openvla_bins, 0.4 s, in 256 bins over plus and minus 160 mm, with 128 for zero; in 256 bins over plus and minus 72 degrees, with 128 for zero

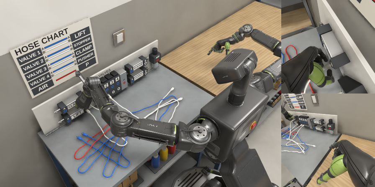R 477 -231 1562, -34 93 13, -84 -36 41, 72, tips 15 -12 123, 15 105 124, 6 44 74, -10 40 66, -21 39 59. L -309 46 1425, 5 16 99, 70 -71 8, 15, tips 17 -26 107, 17 -68 108, 7 -44 69, -10 -41 63, -22 -40 56. Base. Camera 1147, -4 -71 -70

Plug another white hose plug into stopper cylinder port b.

128 128 128 128 128 128 191 128 128 128 128 128 128 128 128 128 128 128 128 128 128 128 130 127 121 128 128 128 39 128 128 128 128 128 128 128 128 129 128 128 129 128 128 129 128 128 128
